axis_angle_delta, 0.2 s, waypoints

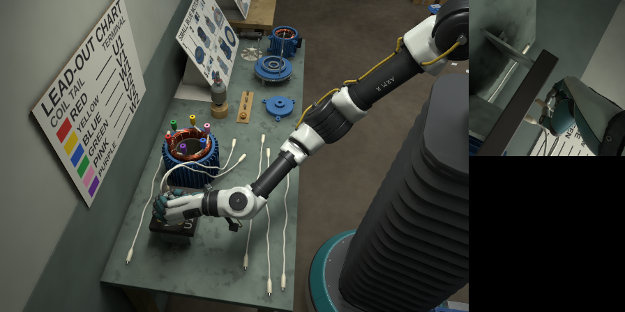R 381 -699 139, -29 -94 -17, 96 -29 -4, 1, tips 18 33 107, 19 53 109, 7 46 63, -10 43 56, -22 41 51. Base. Camera 752 -300 911, -58 -28 -77, -44 90 0

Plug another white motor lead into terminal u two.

position: 0.0 0.0 -0.5; gripper: 0.0; thumb: 0.2 1.1 -0.7; index: 0.2 -1.3 -0.9; middle: 0.0 0.0 0.0; ring: 0.0 0.0 0.0; little: 0.1 0.0 0.1
base: 0.0 0.0 0.0
